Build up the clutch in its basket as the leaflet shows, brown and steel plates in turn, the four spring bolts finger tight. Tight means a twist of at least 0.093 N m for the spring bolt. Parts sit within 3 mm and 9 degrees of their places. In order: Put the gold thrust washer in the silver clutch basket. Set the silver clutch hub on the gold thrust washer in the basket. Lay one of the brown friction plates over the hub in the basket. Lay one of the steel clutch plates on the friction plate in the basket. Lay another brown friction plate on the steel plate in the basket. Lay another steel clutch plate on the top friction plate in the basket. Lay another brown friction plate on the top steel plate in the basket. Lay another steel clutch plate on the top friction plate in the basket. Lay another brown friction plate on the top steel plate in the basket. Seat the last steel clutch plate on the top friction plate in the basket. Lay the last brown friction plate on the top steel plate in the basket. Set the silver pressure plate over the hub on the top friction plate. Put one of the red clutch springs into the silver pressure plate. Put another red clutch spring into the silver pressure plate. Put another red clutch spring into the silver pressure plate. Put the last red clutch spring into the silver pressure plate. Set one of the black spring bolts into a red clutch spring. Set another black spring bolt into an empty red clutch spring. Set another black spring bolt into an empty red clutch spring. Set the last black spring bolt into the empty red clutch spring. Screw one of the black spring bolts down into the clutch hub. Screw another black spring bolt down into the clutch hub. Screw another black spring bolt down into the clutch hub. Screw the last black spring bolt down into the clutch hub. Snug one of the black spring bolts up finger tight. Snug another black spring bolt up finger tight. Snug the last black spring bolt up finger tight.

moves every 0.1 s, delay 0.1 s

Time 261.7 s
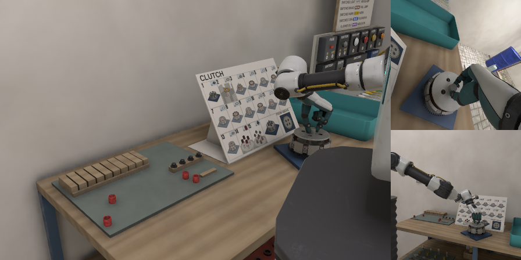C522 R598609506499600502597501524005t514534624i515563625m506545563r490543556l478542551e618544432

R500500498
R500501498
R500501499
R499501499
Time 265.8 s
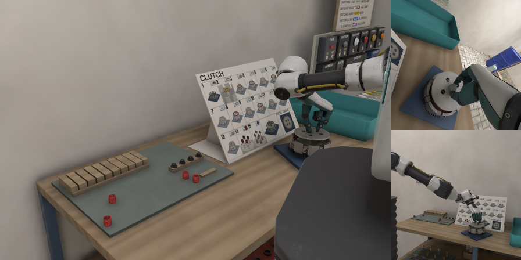C522 R598609507499600502597500524005t515534624i516563625m506545563r490543556l478542551e618544432

R499500498
R499500499
R500501499
hold
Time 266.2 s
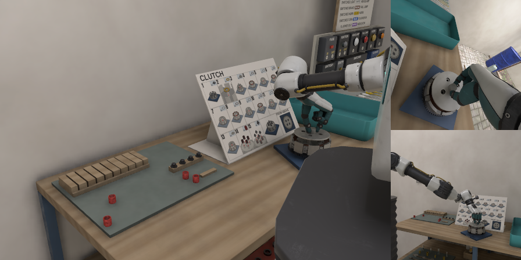C522 R598609506499600503597500524005t515534624i516563625m506545563r490543556l478542551e618544432

R499501499
R499499498
R500499497
R500499498
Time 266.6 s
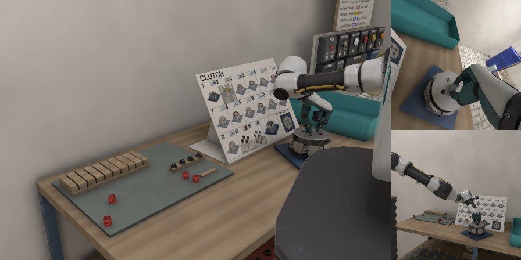C522 R598609506499600503597500524005t515534624i516563625m506545563r490543556l478542551e618545431

R499498497
R498498497
R498497497
R498496497
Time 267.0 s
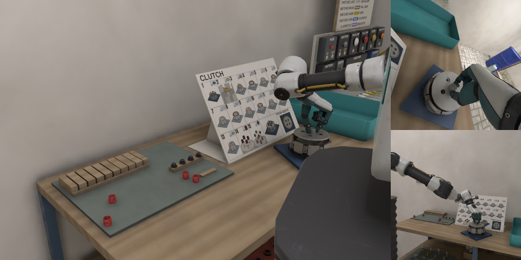C522 R598609506499600503597500524005t515534624i516563625m506545563r490543556l478542551e618544432

R499497498
R499499498
R499500498
R500501498
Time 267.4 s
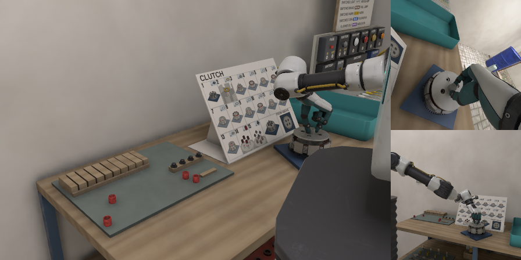C522 R597609506499600502597500524005t516534624i516563625m506545563r490543556l478542551e618544432

R500501499
R500501499
R500500499
R500501498
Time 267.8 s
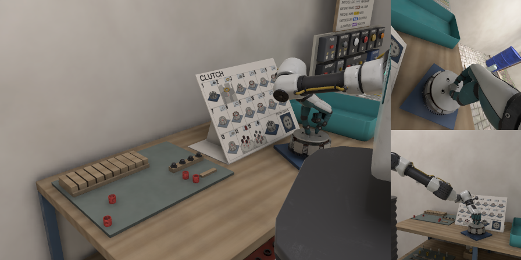C522 R597610506499600502597500524005t516534624i516563625m506545563r490543556l478542551e617545431

R500501498
R500501499
R499500499
R499500499
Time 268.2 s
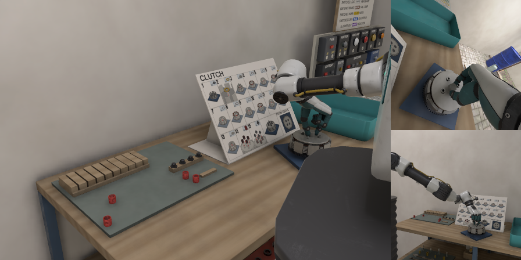C522 R597612506499600502597501524005t516534624i516563625m506545563r490543556l478542551e617547430

R500500498
R500501498
R500501498
R499501499
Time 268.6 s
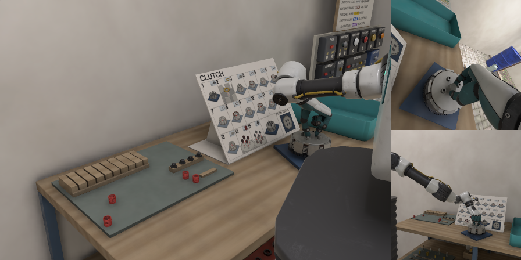C522 R597613506499600502597500524005t516534624i516563625m506545563r490543556l478542551e616548430

R500501499
R500501499
R500500499500500501500
R499501498
